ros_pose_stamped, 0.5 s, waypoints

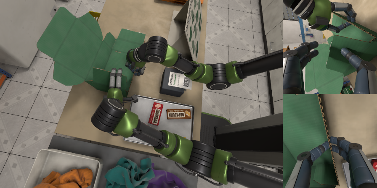R 676 -155 56, 5 -1 -100, -99 12 -5, 0, tips 0 -6 144, 12 6 146, -12 9 145. L 720 -47 166, 21 -91 -35, -8 34 -94, 53, tips 0 36 146, 12 -35 146, -12 -35 147. Base. Camera 590 201 727, 3 -34 -94, -97 -24 5
right_pose: {position: {x: 0.6758, y: -0.1546, z: 0.0558}, orientation: {x: -0.663, y: 0.748, z: -0.020, w: 0.017}}
right_gripper: {position: 0.0000}
right_thumb: {thumb_x: 0.0000, thumb_y: -0.0062, thumb_z: 0.1444}
right_index: {index_x: 0.0115, index_y: 0.0064, index_z: 0.1458}
right_middle: {middle_x: -0.0115, middle_y: 0.0087, middle_z: 0.1451}
left_pose: {position: {x: 0.7202, y: -0.0465, z: 0.1657}, orientation: {x: -0.092, y: 0.816, z: -0.567, w: 0.064}}
left_gripper: {position: 0.0534}
left_thumb: {thumb_x: 0.0000, thumb_y: 0.0356, thumb_z: 0.1460}
left_index: {index_x: 0.0115, index_y: -0.0349, index_z: 0.1465}
left_middle: {middle_x: -0.0115, middle_y: -0.0349, middle_z: 0.1471}
base: {forward: 0.0000, left: 0.0000, turn_left: 0.000}

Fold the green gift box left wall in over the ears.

right_pose: {position: {x: 0.6754, y: -0.1547, z: 0.0498}, orientation: {x: -0.663, y: 0.748, z: -0.018, w: 0.015}}
right_gripper: {position: 0.0001}
right_thumb: {thumb_x: 0.0000, thumb_y: 0.0134, thumb_z: 0.1337}
right_index: {index_x: 0.0115, index_y: -0.0116, index_z: 0.1368}
right_middle: {middle_x: -0.0115, middle_y: -0.0113, middle_z: 0.1346}
left_pose: {position: {x: 0.7208, y: -0.0350, z: 0.1588}, orientation: {x: -0.083, y: 0.771, z: -0.628, w: 0.067}}
left_gripper: {position: 0.0518}
left_thumb: {thumb_x: 0.0000, thumb_y: 0.0342, thumb_z: 0.1455}
left_index: {index_x: 0.0115, index_y: -0.0341, index_z: 0.1467}
left_middle: {middle_x: -0.0115, middle_y: -0.0338, middle_z: 0.1470}
base: {forward: 0.0002, left: 0.0000, turn_left: 0.000}
